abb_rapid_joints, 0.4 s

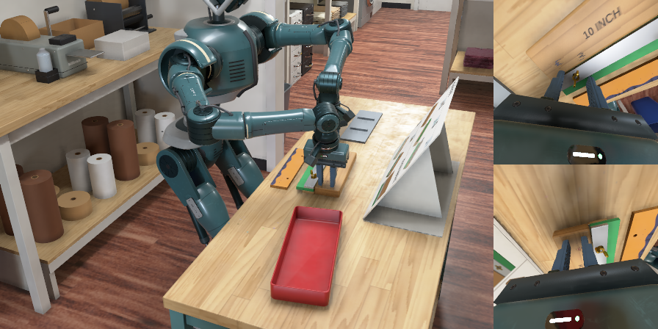R joints 78 48 -78 85 -87 86 116, 516 -243 38, -3 21 -98, -99 -16 0, 22. L joints 99 0 -106 79 -78 77 40, 442 -71 45, 0 0 -100, -60 -80 0, 42. Torso joints 361. Base. Camera 991 -1452 760, -46 76 -46, 86 50 -3
T_ROB_R: MoveAbsJ [77.7,48.0,-77.9,84.6,-87.4,86.5,116.2], vmax, fine, tool0;
T_ROB_R: g_MoveTo 21.6;
T_ROB_L: MoveAbsJ [99.0,-0.2,-105.6,79.3,-78.1,76.7,40.2], vmax, fine, tool0;
T_ROB_L: g_MoveTo 42.4;
Set_torso [360.6];
Set_base [0.0,0.0,0.0];

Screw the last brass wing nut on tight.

T_ROB_R: MoveAbsJ [77.3,48.0,-78.1,84.5,-87.6,86.2,116.0], vmax, fine, tool0;
T_ROB_L: MoveAbsJ [99.0,-0.2,-105.6,79.4,-78.2,76.7,40.9], vmax, fine, tool0;
T_ROB_L: g_MoveTo 2.4;
Set_base [-0.1,0.0,0.0];
